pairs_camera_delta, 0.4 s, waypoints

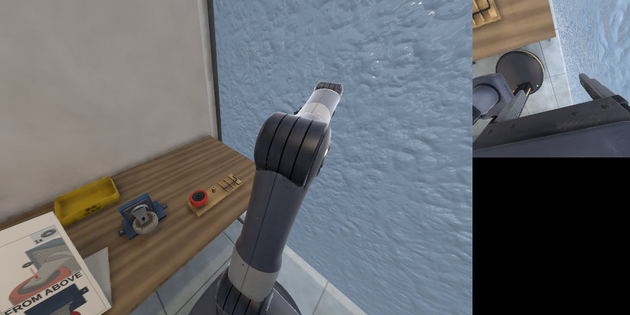R 270 -9 606, 0 79 61, 70 -44 57, 110. Base. Camera 585, 0 -79 -61

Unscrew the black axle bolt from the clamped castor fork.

position x=-54 y=+17 z=-9 rotation rx=+0.1 ry=+10.6 rz=+8.6 grip=-40 | base forward=+0 left=+0 turn_left=+0.0
